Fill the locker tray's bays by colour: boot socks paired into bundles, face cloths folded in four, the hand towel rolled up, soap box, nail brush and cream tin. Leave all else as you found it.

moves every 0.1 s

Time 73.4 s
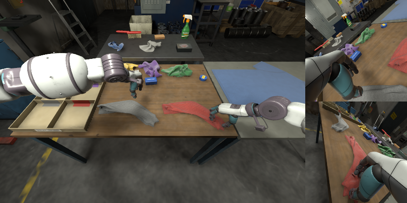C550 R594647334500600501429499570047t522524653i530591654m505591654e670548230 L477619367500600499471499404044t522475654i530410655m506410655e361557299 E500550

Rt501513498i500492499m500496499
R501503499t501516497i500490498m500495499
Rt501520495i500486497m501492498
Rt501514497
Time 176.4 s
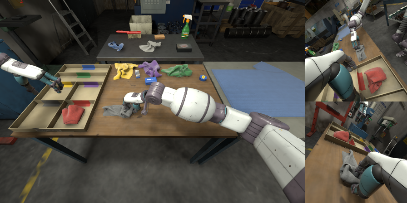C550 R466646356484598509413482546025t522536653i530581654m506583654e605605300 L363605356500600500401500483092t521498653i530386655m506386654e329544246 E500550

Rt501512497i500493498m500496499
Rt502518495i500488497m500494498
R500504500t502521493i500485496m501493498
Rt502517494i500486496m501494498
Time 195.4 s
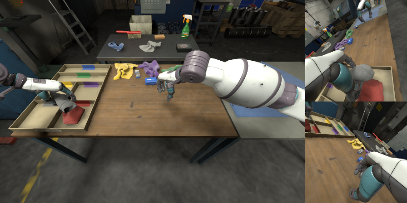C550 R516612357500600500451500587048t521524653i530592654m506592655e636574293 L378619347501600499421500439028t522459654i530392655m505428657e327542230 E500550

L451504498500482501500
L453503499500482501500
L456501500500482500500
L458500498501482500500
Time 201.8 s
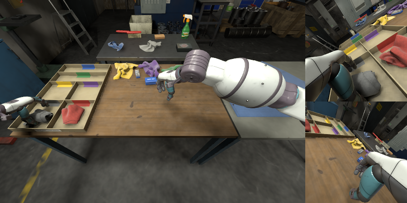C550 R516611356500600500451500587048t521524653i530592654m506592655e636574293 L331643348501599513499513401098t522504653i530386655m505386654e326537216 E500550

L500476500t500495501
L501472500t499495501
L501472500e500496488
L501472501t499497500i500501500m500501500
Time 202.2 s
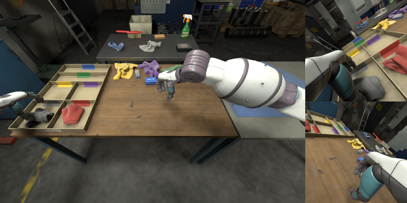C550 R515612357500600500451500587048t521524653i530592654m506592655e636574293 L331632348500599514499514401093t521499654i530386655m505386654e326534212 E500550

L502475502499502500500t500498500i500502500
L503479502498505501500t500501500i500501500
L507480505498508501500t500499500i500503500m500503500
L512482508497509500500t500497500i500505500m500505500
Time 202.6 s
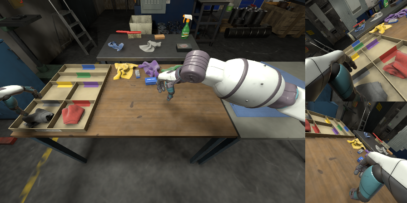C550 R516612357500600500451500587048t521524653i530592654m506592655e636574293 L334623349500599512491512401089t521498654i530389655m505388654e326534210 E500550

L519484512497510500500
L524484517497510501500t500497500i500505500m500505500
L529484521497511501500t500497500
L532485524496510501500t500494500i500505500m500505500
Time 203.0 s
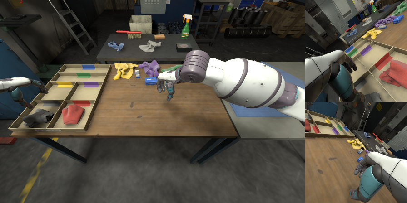C550 R516612357500600500451500587048t521524653i530592654m506592655e636574293 L344617356500600507477507403079t521494654i530394655m505394654e326536216 E500550

L537485526496510500500t500496500
L541486528496510500500t500495500i500505500m500505500
L544488530497511501500m500504500
L543491530497510501500t500496500i500504500m500504500
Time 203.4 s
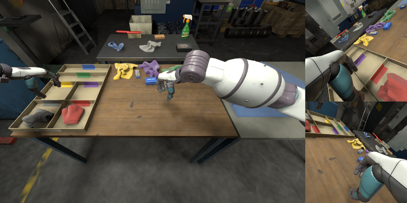C550 R516612357500600500451500587048t521524653i530592654m506592655e636574293 L360612367500600502463502407068t521488654i530400655m505400654e327541230 E500550

L535493527498508501500t500496500
L524495520498505500500t500496500
L511497510t500496500
Lt500496500i500503500m500502500
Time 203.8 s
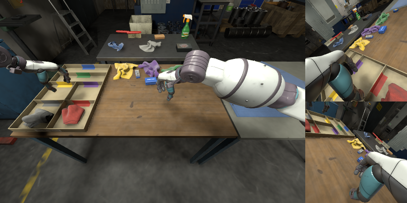C550 R515612356500600500451500587048t521524653i530592654m506592655e636574293 L369610373500600499457499410062t522484654i530402655m505401654e329545242 E500550

L499499499t500500499i500501500m500501500
Lt500499500i500499500
hold
Li500499500 B507500500
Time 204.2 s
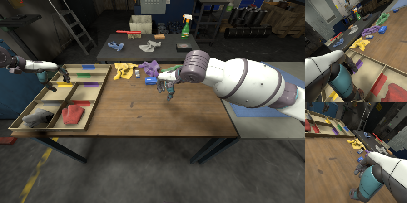C550 R516612357500600500451500587048t521524653i530592654m506592655e636574293 L369610373500600500457500410060t522482653i530402655m506402654e329545242 E500550

B521500500
B538500501
B550500501
B554500501
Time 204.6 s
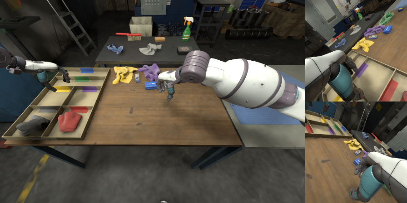C550 R516612357500600501451499587048t521524653i530592654m506592655e636574290 L369610373500600500457500410060t522482653i530402655m506402654e329545239 E500550

B549500501
B536500501
B518500501
hold
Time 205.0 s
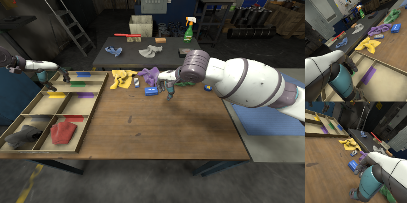C551 R516612356500600499451500587048t521524653i530592654m506592655e636574291 L369610373500600499457499410060t522482653i530402655m506402654e329545240 E500550

hold
hold
hold
hold
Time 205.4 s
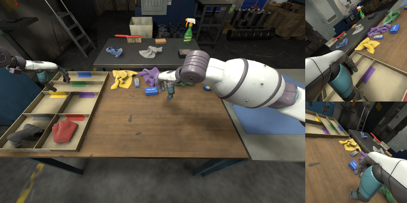C550 R516612357500600500451500587048t521524653i530592654m506592655e636574293 L369610373500600500457500410060t522482653i530402655m506402654e329545242 E500550

hold
hold
hold
hold
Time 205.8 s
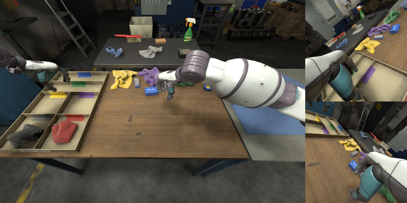C550 R516612357500600500451500587048t521524653i530592654m506592655e636574293 L369610373500600500457500410060t522482653i530402655m506402654e329545242 E500550

hold
L510502506500501500500t500499500i500501500
L521503511t500498500i500502500m500502500
L535506519500502500500i500501500m500501500
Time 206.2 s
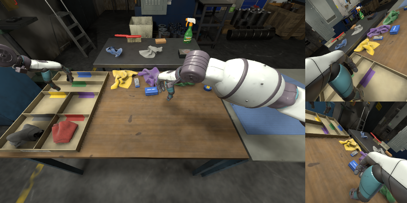C550 R516612357500600500451500587048t521524653i530592654m506592655e636574293 L374611376500600500457500410057t522481653i530403655m506403654e329546244 E500550

L543507524500503500500t500492499i500505499m500503499
L547508526500504500500t500497500i500503500m500502500
L544508525500504500500t500496500i500503500
L541509522500504500500t500489498i500508499m500505499e513509533
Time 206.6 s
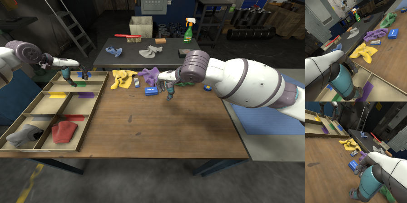C550 R516612357500600500451500587048t521524653i530592654m506592655e636574293 L392614386500600499452499412049t522476653i530407654m506405654e334552258 E500550

L539510520501503500500t500499500i500502500m500502500
L536512520501503500500t499500500i500502500m500504500
L533513522501503500500t500499500i500501500m500501500
L530514522500504500500t500501500i500500501m500500501
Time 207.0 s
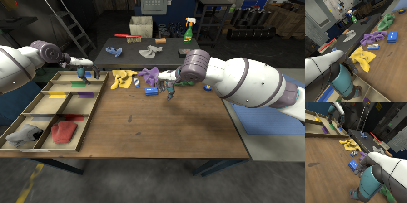C550 R516611356500600500451500587048t521524653i530592654m506592655e636574293 L404617393500600500449500414042t521473653i530410654m506409654e340556270 E500550

L527513521500504500500t500498500i500503500m500503500
L525512520i500503500m500504500
L523513520501502500500m500501500
L522514520t501491499i500506499m500502500
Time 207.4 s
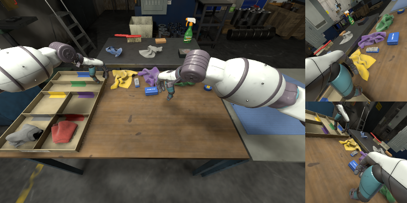C550 R516611356500600500451500587048t521524653i530592654m506592655e636574293 L416623403500600499445500417037t522470653i530414654m506412654e347560281 E500550

L520515520t500499500i500501500e517507522
L519518520t500496500i500503500m500503500e517507520
L517520518t499504501i500497501m500501500e517508518
L512522512
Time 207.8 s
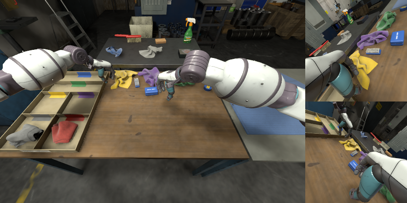C550 R516612357500600500451500587048t521524653i530592654m506592655e636574293 L423631410500600499444500417033t522468653i530415655m506414654e354564290 E500550

L507521507i500498500
L502522503t500501500
L501521501i500501500m500501500
L500519500
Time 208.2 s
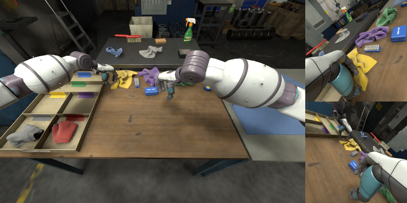C550 R516612357500600500451500587048t521524653i530592654m506592655e636574293 L425640412500600500444500417035t521470653i530414655m506414654e357568292 E500550

L499519499
L499515500
L499510501
L499505501
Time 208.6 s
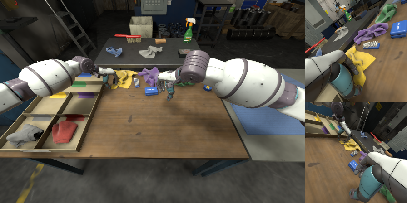C550 R516612357500600500451500587048t521524653i530592654m506592655e636574293 L424645412500600500444500417035t521470653i530415655m506415654e358571292 E500550

hold
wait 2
L500501499
L500502500
L500504500
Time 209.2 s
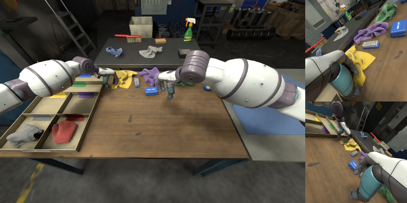C550 R516612357500600500451500587048t521524653i530592654m506592655e636574293 L424646412500600500444500417035t521470653i530415655m506415654e358571292 E500550

L500504500
L500504500
L500503500m500499501
L500503500
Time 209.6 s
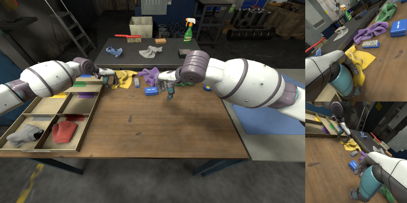C550 R516612357500600500451500587048t521524653i530592654m506592655e636574293 L424647412500600500445500417035t521470653i530415655m506415654e358572292 E500550

hold
L500504500
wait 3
Lt500497500i500502500m500502500
Lt501493499i500504499m500502499
Lt501487497i500509498m500505498
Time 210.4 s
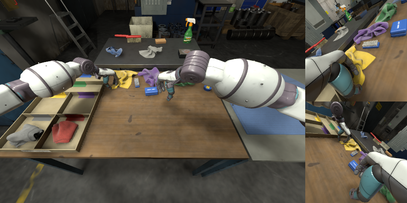C550 R516612357500600500451500587048t521524653i530592654m506592655e636574293 L424647412501600501445501417028t522465653i530417654m506417654e358572292 E500550

Lt501484496i500511497m500506498
Lt501481494i500514496m500507498
Lt501485495i500511497m500506499
L499503500t501493498i500506499
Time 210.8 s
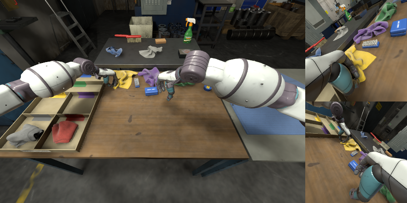C550 R516612357500600500451500587048t521524653i530592654m506592655e636574293 L424647412500600500445500417000t523448648i530429651m506425652e359572292 E500550

Lt500500501i500502500m500502501
L500503500t500504502i500500501m500500501
Lt499506502i500499501m500500501
Lt499507503i500498502
L500504499t499506503i500497502m500499502
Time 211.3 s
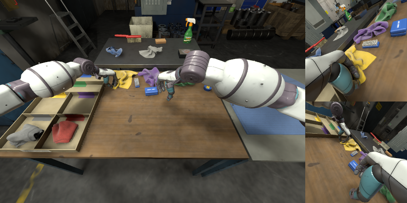C550 R516612357500600500451500587048t521524653i530592654m506592655e636574293 L424647412500600500445501417006t522454651i530429653m506426653e359572292 E500550

Lt500504502
Lt500504501i500495501m500498501
Lt500503501i500495502m500499501
L500504500i500495502
Lt500499501i500499502m500501501
Lt501493499i500501500m500501500
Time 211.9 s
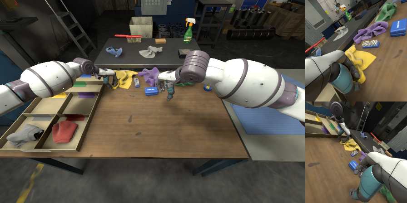C550 R516612357500600500451500587048t521524653i530592654m506592655e636574293 L424647412500600501445501417012t521459653i530428654m506426654e358572292 E500550

Lt501484495i500507497m500504498
L500504500t501482494i500509496m500506498
Lt502482493i500511496m501506498
Lt502480492i500513495m501506498
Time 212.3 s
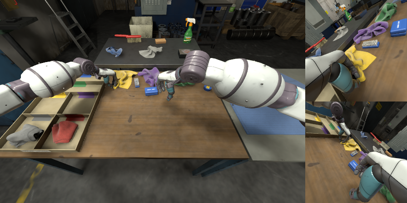C550 R516612357500600500451500587048t521524653i530592654m506592655e636574293 L424647412500600500445501417000t522451651i530430653m506430652e359572292 E500550

Lt502480492
L499504500t502480492i499514495
Lm500503499
Lt503480491i499515494m500503499
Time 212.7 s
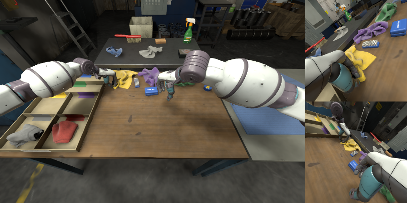C550 R516612357500600500451500587048t521524653i530592654m506592655e636574293 L424647412501600500444501417000t521449651i529430653m506434651e359572292 E500550

hold
Li499516494m500503499
L500504500
Lt503479492
Lm500503499
L499503500
R497501503 L499500500t503478491m500504499
R494502506 L499496500i500517494
R490503510 L499489500
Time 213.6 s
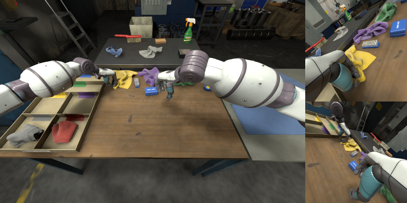C550 R514612357500600500451500587048t521524653i530592654m506592655e635575294 L424647412500600500444500417000t521449651i529430654m506434652e358572291 E500550

R486503514 L498483499
R483504515 L497481498t504478491i500518493m500504498
R482504515 L496484497
R480504517 L495487497
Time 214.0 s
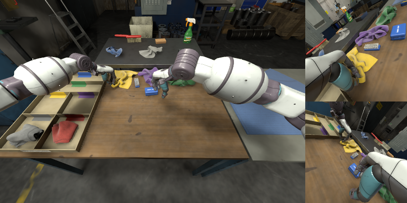C550 R508614363500600500451500587048t521524653i530592654m506592655e628577299 L423640411500600500444500417000t520444650i531430654m506437651e356569290 E500550

R478502521 L494489497i498518493
R475503524 L492491496
R473504527e472501521 L490492495
R470505529 L487492495i498518492m501503499
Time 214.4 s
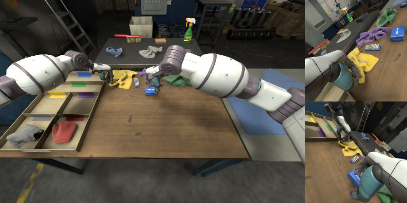C550 R499615373500600500451500587048t521524653i530592654m506592655e618578307 L420636409500600500445500417000t520444650i531431655m506437651e354568288 E500550

R468505529 L486491495
R468505529 L484492495t504482492
R468504529 L484493495
R467503528 L484494495e492492492
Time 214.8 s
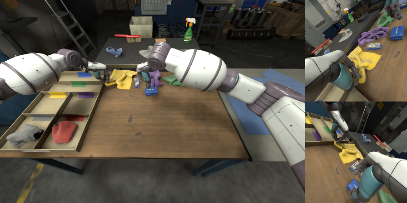C550 R486617384500600499451501587048t521524653i530592654m506592655e604579316 L414633407500600500445500417000t520444650i532431654m506437651e351566284 E500550

R465503525t500501500m500499500 L484494496
R467505523e466498515 L484495496
R471506521t500502500i500499500m500498500 L485497496
R473507520t500502500 L485499496
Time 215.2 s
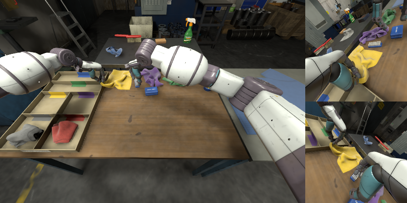C550 R473619394500600499451501587046t521525653i530592654m506591655e590578322 L408630406500600500444500417000t520444650i532431654m506437651e348563281 E500550

R473508520t501507499i500495499m500497499 L486499497
R473509519t500502500i500498500m500498500 L486500497
R474509518t500502500i500499500m500498500 L485498498
R474510517t500510498i500494499m500496499 L484498497
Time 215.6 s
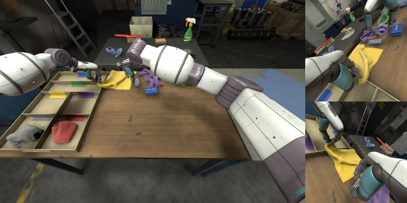C550 R462622402500600499451501587040t522528653i530589654m506588655e577579325 L402630404500600500444500417000t520443650i532431654m506438651e346563279 E500550

R474509517t500501500i500498500m500497500e470498506 L485497497
R479508513i500501500m500499500 L488499497
R484506509t500504500i500498500m500498500 L492500499
R492505504t500499501i500499501m500499500
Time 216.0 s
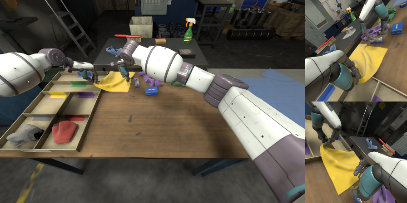C550 R453626408500600499451501587034t522532653i530587654m506586654e566579328 L397630404500600500444500417000t520443650i532431654m506438651e345563277 E500550

Rt500503500i500498500m500498500 L499500500
Rt500497500m500501500
R500500500500500500500t500498500m500501500
hold
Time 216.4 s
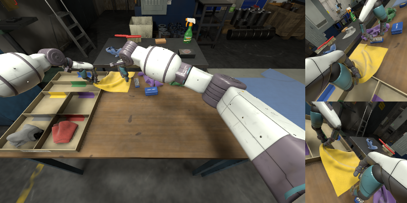C550 R453626408500600500451500587032t521532653i530585654m506585654e565579328 L396630404500600500444500417000t520443650i532431654m506438651e345563277 E500550

hold
hold
R499505497500499500500i500501500
R497511493500498500500t500498500i500502500m500501500
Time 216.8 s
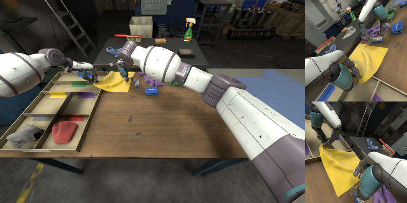C550 R452626408500600500450500587033t521531653i530585654m506585654e565580327 L396630404500600500444500417000t520443650i532431654m506438651e345563277 E500550

R494518490500496500500
R492521490500494500500m500502500
R493522493500494500500
R495521496500495500500
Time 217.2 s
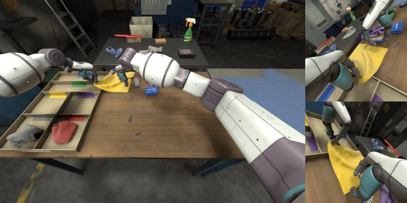C550 R450634404500600500445500583037t521529653i530586654m506587654e565584326 L397630404500600500444500417000t520443650i532431654m506438651e345563277 E500550

R498519498e500507498
R500518499e500506498
R500517500e500506498
R499517500
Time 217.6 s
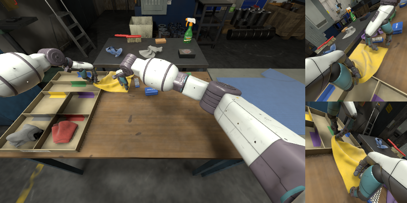C550 R449641404500600500443500582037t521529653i530586654m506588654e564586325 L396629403500600500444500417000t520443650i532431654m506438651e345563277 E500550

R499514500
R500509500
R500504500
hold
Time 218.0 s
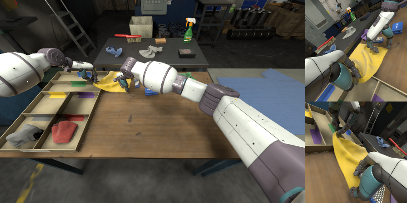C550 R449646403500600500443500582037t521529653i530587654m506588654e564588324 L396629403500600500444500417000t520443650i532431654m506438651e345562277 E500550

hold
hold
R500502500
R500503500
R500504500
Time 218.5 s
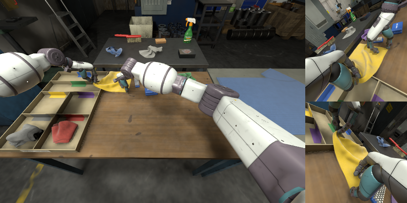C550 R449646403500600500443500582037t521529653i530587654m506588654e563588324 L396629403500600500444500417000t520443650i532431654m506438651e345563277 E500550

R500503500
R500504500
R501504500i500501501
hold
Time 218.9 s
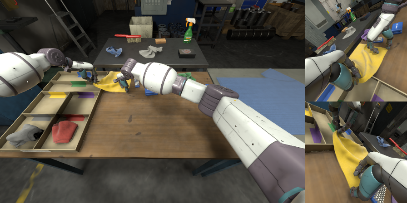C550 R449647404500600500443500582037t521529653i530587654m506587654e563589324 L396629403500600500444500417000t520443650i532431654m506438651e345563277 E500550

Rt500499501m500500501
R500504500
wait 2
Rt500502500i500499500m500498500
Rt500504499i500498500m500499500
Rt501509498i500495499m500498499
Rt501512497i500493498m500497499
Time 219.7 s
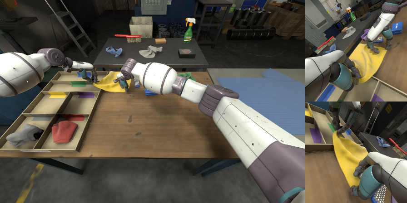C550 R449647404500600500443500582029t522535652i530584654m506586654e563589324 L396629403500600500444500417000t520443650i532431654m506438651e345563277 E500550

R501503500t501511497i500493498m500496499
Rt501515496i500490498m500494499
R501503500t502517495i500488497m500493498
Rt502515495i500489497m500493498
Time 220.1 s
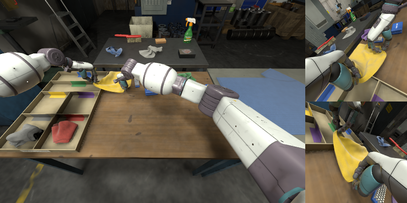C550 R449647404500600500443500582005t523551648i530573652m506580652e563589324 L397629403500600500444500417000t520443650i532431654m506438651e345563277 E500550

Rt501510497i499492498m500494499
R500502500t500504499i499496499
R500503500t500501501i500498500m500498501
Rt499497502i500500501m500500501
Rt499494503i500502502m500501502
